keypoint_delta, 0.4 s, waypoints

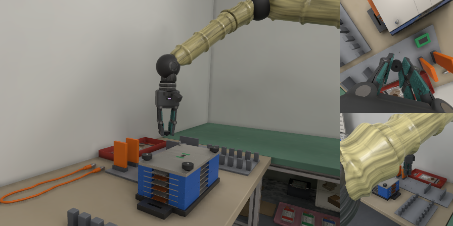R -8 169 834, 0 100 1, -97 0 -23, 24. Base. Camera 1130, 0 13 99, 100 -3 0

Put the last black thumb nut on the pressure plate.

R530481441486499518518500479 B500500500
